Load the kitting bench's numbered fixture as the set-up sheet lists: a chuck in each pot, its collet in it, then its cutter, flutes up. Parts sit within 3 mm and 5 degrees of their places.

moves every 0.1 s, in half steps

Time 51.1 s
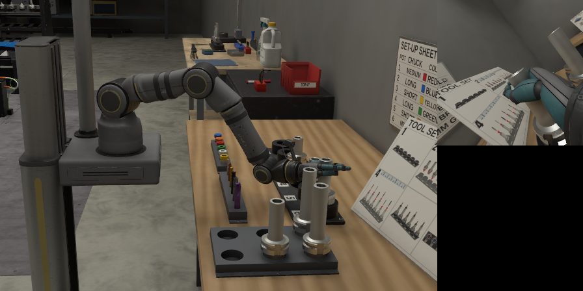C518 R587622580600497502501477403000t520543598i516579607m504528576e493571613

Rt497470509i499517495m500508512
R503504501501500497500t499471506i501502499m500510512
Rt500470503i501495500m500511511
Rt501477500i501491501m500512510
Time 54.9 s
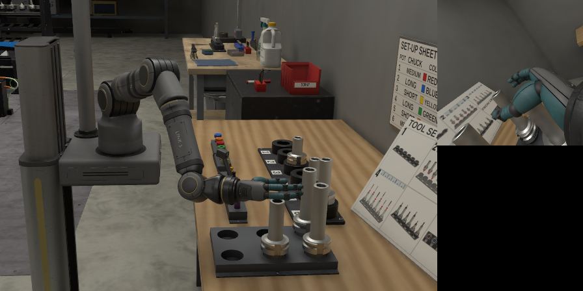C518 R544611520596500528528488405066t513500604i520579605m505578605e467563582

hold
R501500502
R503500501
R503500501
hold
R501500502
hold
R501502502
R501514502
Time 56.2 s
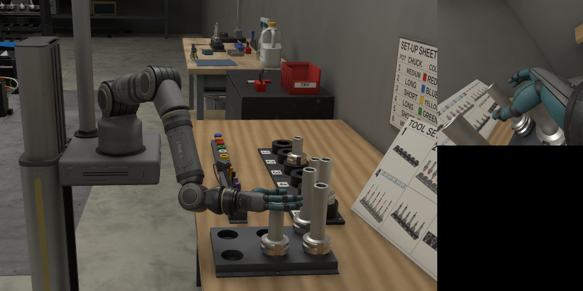C518 R544617520596500528528488405066t513500604i520579605m505578605e468568580

R510544502
R515528504
R518516507
R513504505
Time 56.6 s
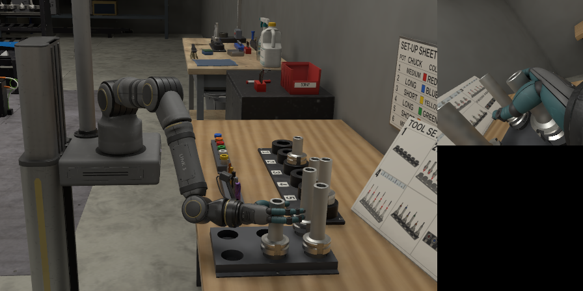C518 R546625521596500528528488405066t513500604i520579605m505578605e469574580

hold
R503498501
hold
hold
Rt502514500i498488500m498487500
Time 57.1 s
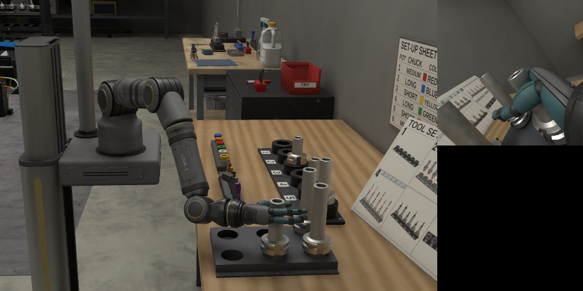C518 R547625521596500528528488405065t513500604i520578605m505578605e470574580

Rt503527500i498483500m498488501
Rt503528499i499485500m498483497
Rt504532492m500483495
Rt505532485i500496500m501483494
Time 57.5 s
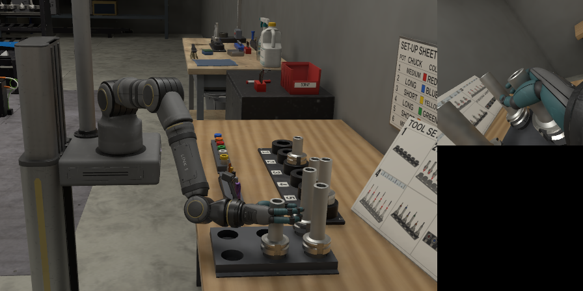C518 R547625521596500528528488405011t517536601i518562605m503556602e470574580

Rt505530481i499496500m501485492
Rt504525479i499496500m501486491
Rt503519482m500487490
Rt503516481i500499500m500488489
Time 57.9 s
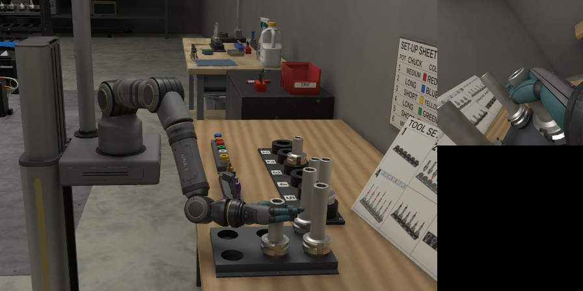C518 R547625521596500528528488405000t521559586i517561606m504538591e470574580

Rt502514483i500499500m500489488
Rm500491488
Ri501496499m501492487
Rt502513485i501494499m501493487
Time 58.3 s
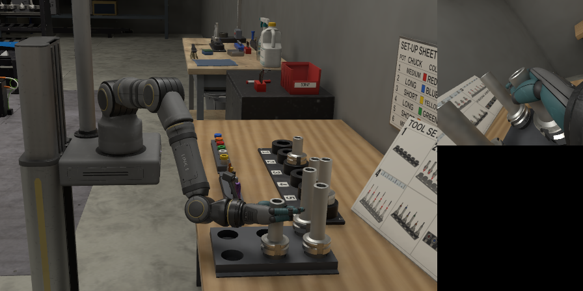C518 R547625521596500528527488405000t520560584i518562605m505528576e470574580

Ri501493499m501495487
Ri500499500m500498490
Ri499499500m499496487
Rm499496487
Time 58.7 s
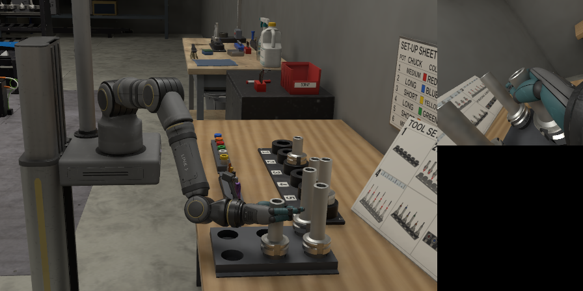C518 R547625521596499528528488405000t520560584i518563605m504527570e470574580

Ri498496501m499497488
Ri498494501m500497488
Ri499491500m500498488
R498496501501500502500i500489498m501498488
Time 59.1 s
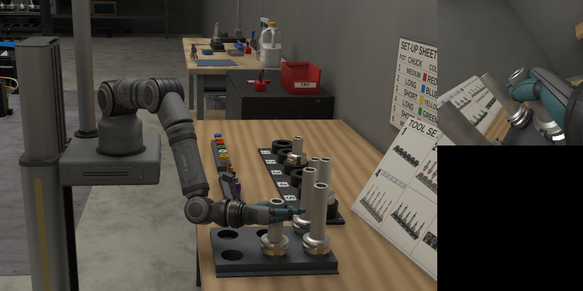C518 R547625521596500528528487405000t521560584i516564607m504527566e470574580

R498482501
R500464500
R501442502
R499428509
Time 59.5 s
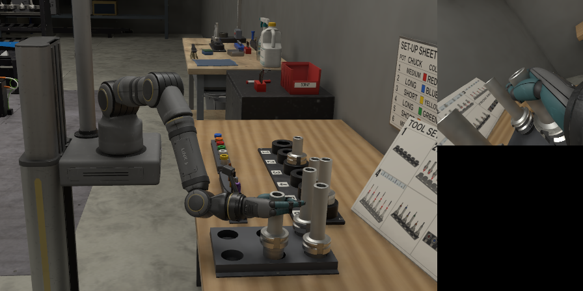C518 R547619521596499528528488405000t521560584i517562606m505526564e469571580

R502414525
R507408547497500503500
R514412573
R515422591e496414562
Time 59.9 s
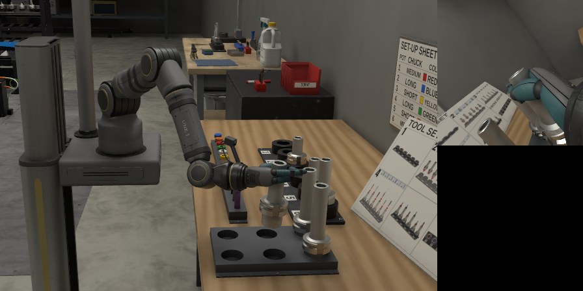C518 R549604530596499527527487405000t521560584i517562606m505526563e468556587

R517432606
R518442614496498502500
R518452618
R518458618
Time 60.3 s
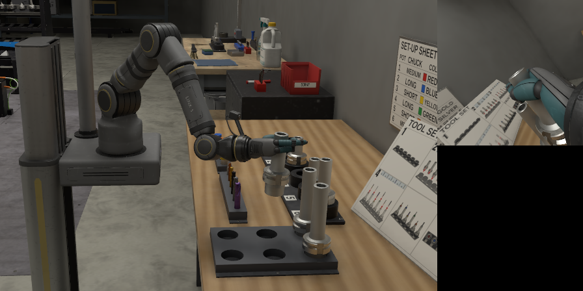C518 R552594552596498528527486405000t521560584i517562606m505526563e466542599

R519462620
R519468622496498502500
R520474624
R519476622
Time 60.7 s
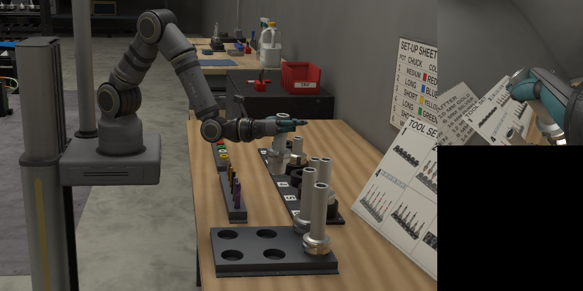C518 R555589574596498528527485405000t521560584i517562606m505526563e464535610

R519478622
R518482623498498501500
R518484623
R519488622
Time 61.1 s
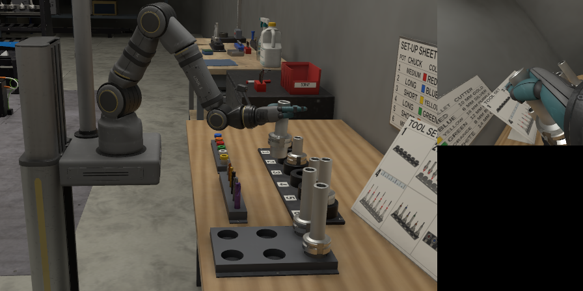C518 R559586598596497528527485405000t521560584i517562606m505526563e462531618

R519490622497500503500
R519490622
R517492621496500502500
R517494621
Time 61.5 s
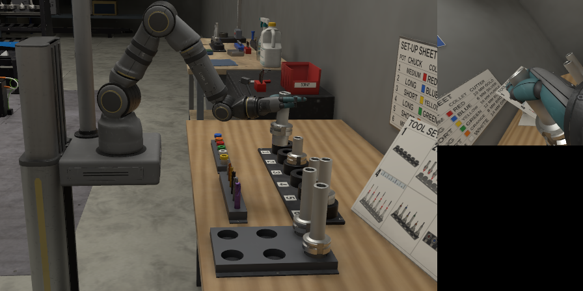C518 R562585621596497528527483405000t522560584i517562606m505526563e464531625

R517498621
R519500620
R519502620497500503500
R517504621
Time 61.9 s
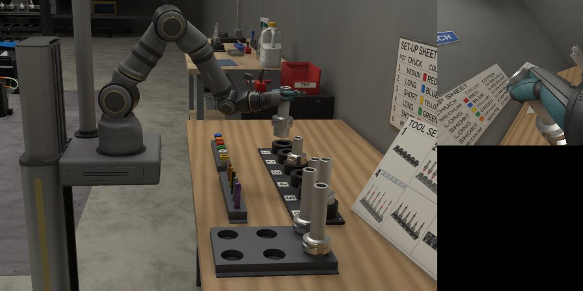C518 R566586645596497528527482405000t522560584i517562606m505526563e470534632

R517506621497498503500
R517508621
R518510618
R516512619
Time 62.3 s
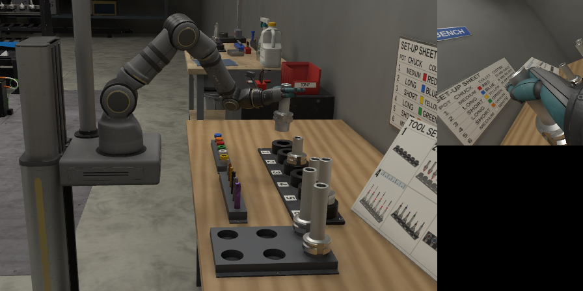C518 R570589668596497528527482406000t522560584i517562606m505526563e477541640

R515514617496500502500
R515518617
R516522615
R516526613
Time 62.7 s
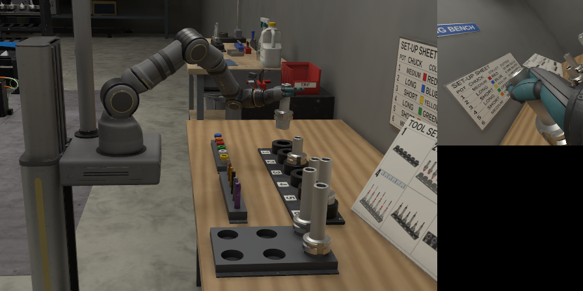C518 R573593691596497528527481406000t522560584i517562606m505526563e484552652

R515534611498498501500
R513542607
R512550590
R510552570
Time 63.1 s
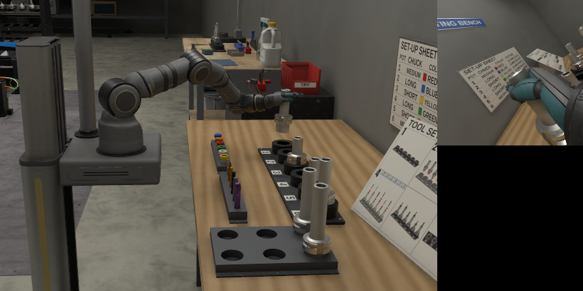C518 R576603711596496528527480406000t522560584i517562606m505526563e486570666

R506548539496498502500
R501538517
R501520502
R499504498
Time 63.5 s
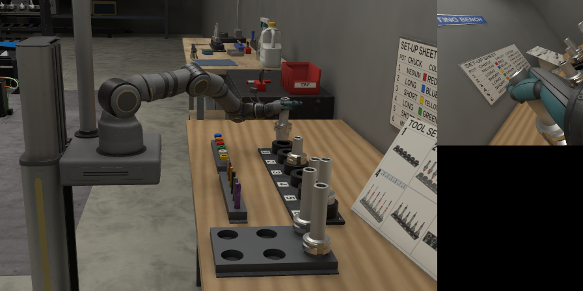C518 R576610715596495529527479406000t522560584i517562606m505526563e485581671

hold
hold
hold
hold
hold
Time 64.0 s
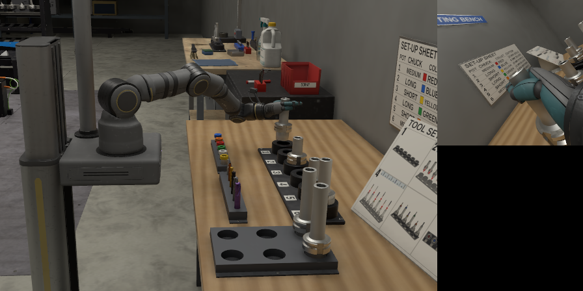C518 R576610715596495529527479406000t522560584i517562606m505526563e485581671

R500492496
R499492494
hold
hold
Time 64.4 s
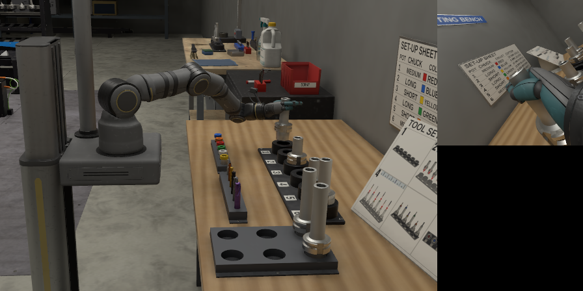C518 R576610714596495529527479406000t522560584i517562606m505526563e485580670

hold
R502504499503502501500
R504514498504502498500
R503520497502500499500
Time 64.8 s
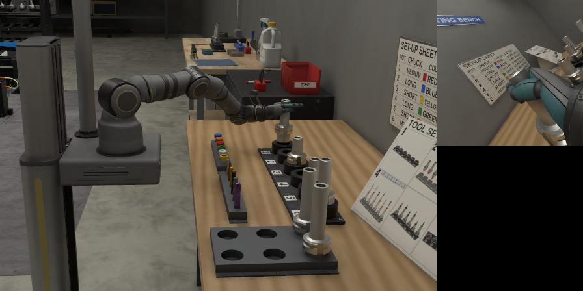C518 R577613715596493528526480406000t522560584i517562606m505526563e485583671

R500516496
R498508496
hold
hold
hold
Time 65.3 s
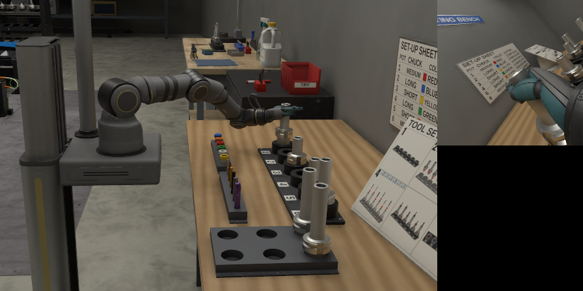C518 R577615714596493529527480406000t522560584i517562606m505526563e485586671

R499502498
R499512498
R499520498
R499520498
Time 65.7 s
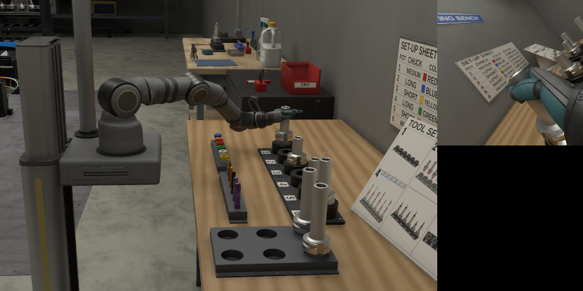C518 R577618714596493528527480406000t522560584i517562606m505526563e485589672

R499520498
R499518498
R499510498
hold
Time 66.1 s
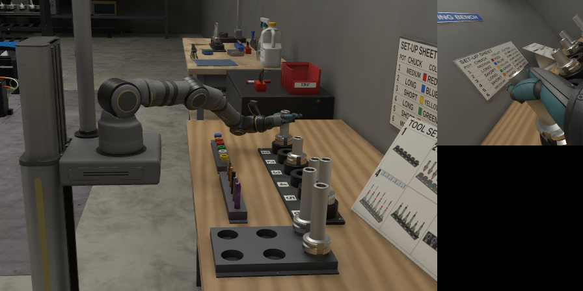C518 R577621714596493528527480406000t522560584i517562606m505526563e484593673

hold
Rt500502500i500507500m500500507
Rt497476517i500518499m500504512
Rt498475515i499519499m500505512
Rt498473512i499518497m499507512
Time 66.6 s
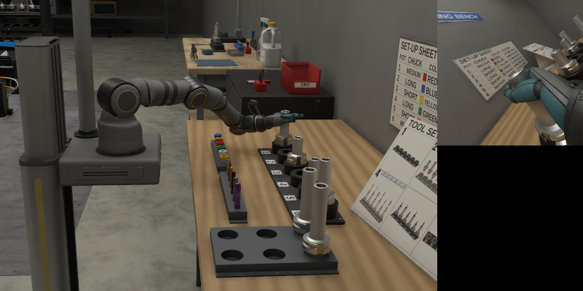C518 R577621714596494528527480406000t520544596i517577605m505529574e484592672

R500504500501500497500t499470508i500506500m499508512
Rt500468506i501498501m499509512
Rt500471503i501494501m500511511
Rt501481500m499512510
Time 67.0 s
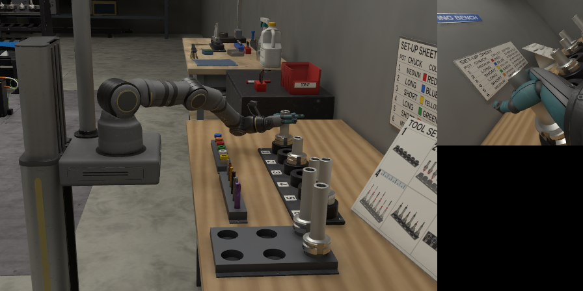C518 R576622714596492528526480406038t520509605i517581605m504539589e484593673

Rm500513509
Rm500514508
Rm500515507
Rm500516505
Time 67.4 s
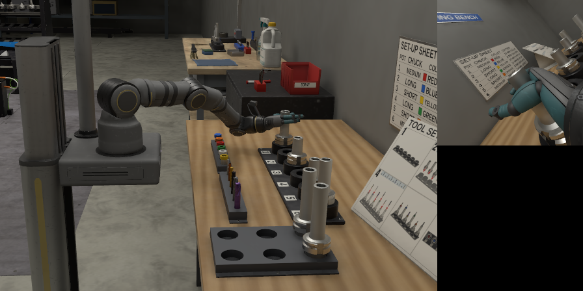C518 R576622714596492529527480406055t520500604i517579605m504556600e484593673

Ri501500500m500517504
R502488499t492500500i503500500m502517503
R502470499m502512502
R502448499
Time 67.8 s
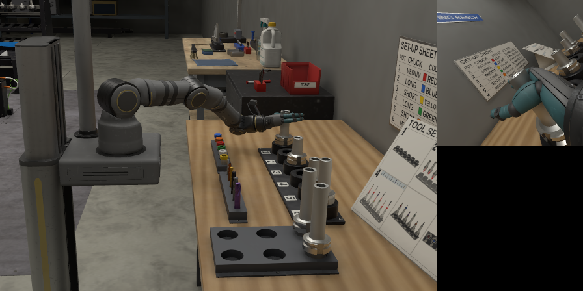C518 R576620714596492529527480406065t515500604i519578605m505577605e484591672

R501430497
R501428493
R503438486
R504452464501500502500
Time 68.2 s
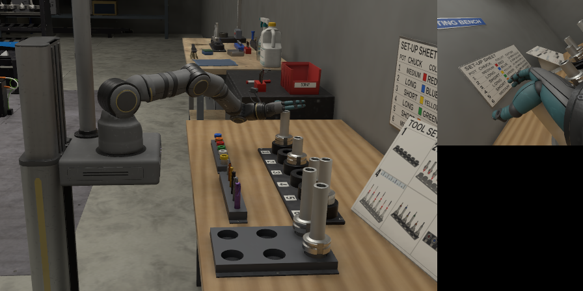C518 R577608713596492529527480406067t513499604i520579605m506579605e485580670

R505460435
R505464404503500501500
R505470385e511420424
R503474375501502502500
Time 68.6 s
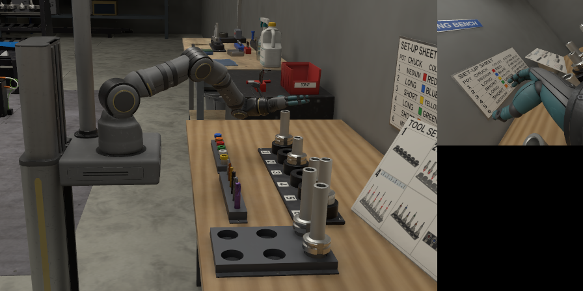C518 R577602701595493529527481406067t513499604i520579605m506579605e488565659

R502478371502502504500
R500480372
R499484370
R499486370501500502500
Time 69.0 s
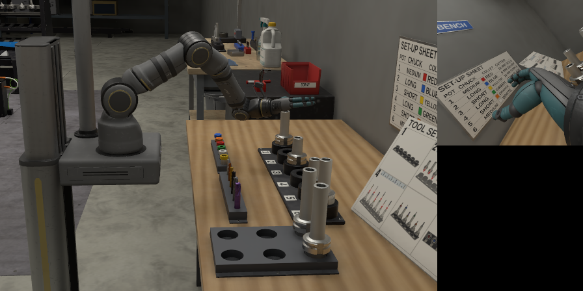C518 R577598674596494529527482406067t513499604i520579605m506579605e486553646

R499488370
R497488371502502504500
R495490372
R493490371
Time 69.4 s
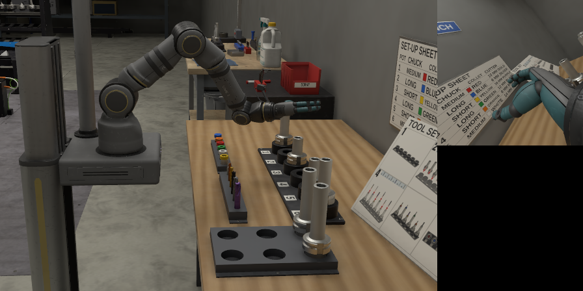C518 R577596649596496528527483405067t513499604i520579605m506579605e482545635

R493492371503500501500
R493492371
R491494371502500504500
R491496371
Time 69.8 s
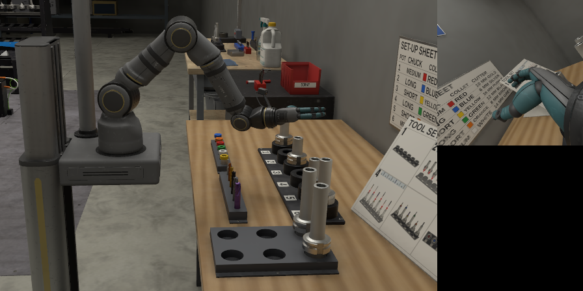C518 R575594624596496529528484405067t513499604i520579605m506579605e478541626

R489498372
R488498370501500502500
R488500370
R486500371501500502500
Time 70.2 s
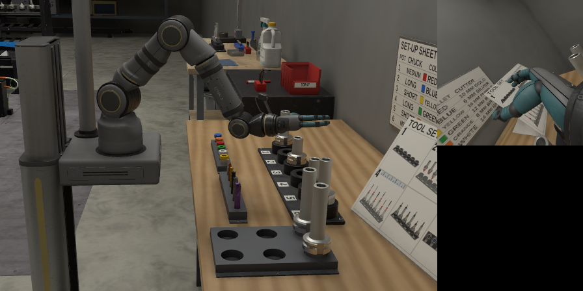C518 R573594600596497529528485405067t513499604i520579605m506579605e475540618

R485502374502500504500
R484504372
R483506373
R483510373501502502500
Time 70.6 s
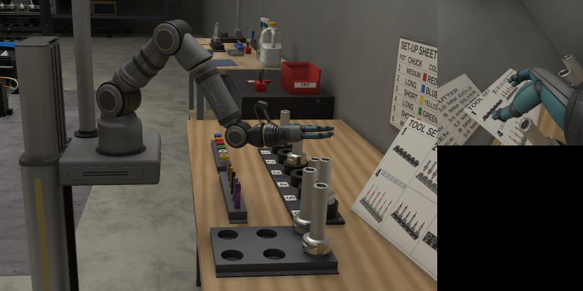C518 R570595575596499529528486405067t513499604i520579605m506579605e474542609

R481512373
R480518382502500504500
R480522398
R486524426
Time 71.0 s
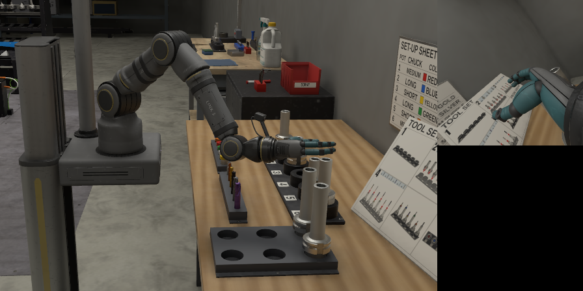C518 R567598555596500529529487405067t513499604i520579605m506579605e474548599

R490526456
R497520482
hold
R500504500
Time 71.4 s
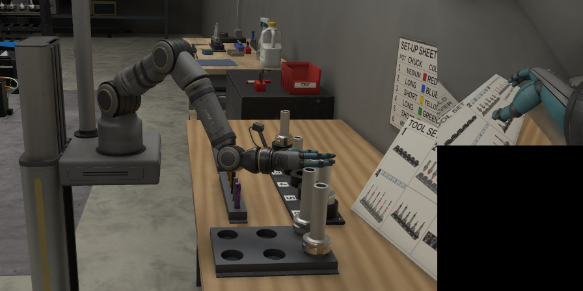C518 R566602547596500529529487405067t513499604i520579605m506579605e474552596

R500500500
hold
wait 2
R501500502
R502502504
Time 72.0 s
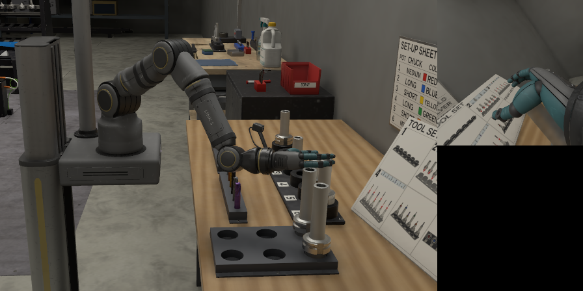C518 R566602546596500529528487405067t513499604i520579605m506579605e475552596

hold
R501500502
hold
hold
R500516500
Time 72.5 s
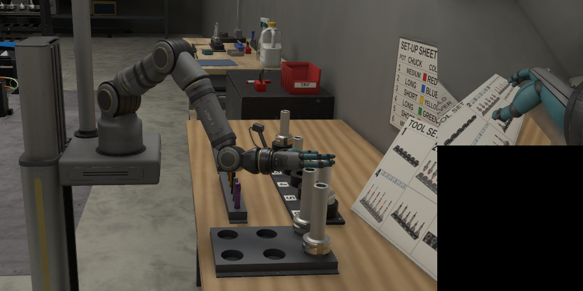C518 R566603547596500529528487405067t513499604i520579605m506579605e475553596

R500532500
R500550500
R503558501503502501500
R505558502
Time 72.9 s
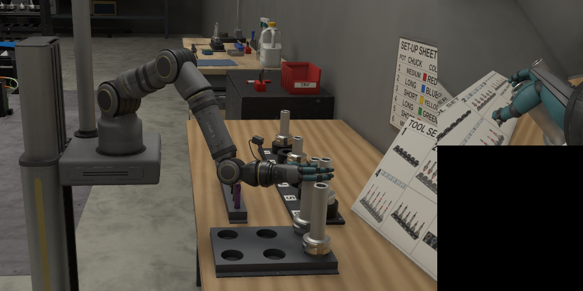C518 R566612547596500528528488405067t513499604i520579605m506579605e477558594

R508550503
R513532505
R518516506
R515504504
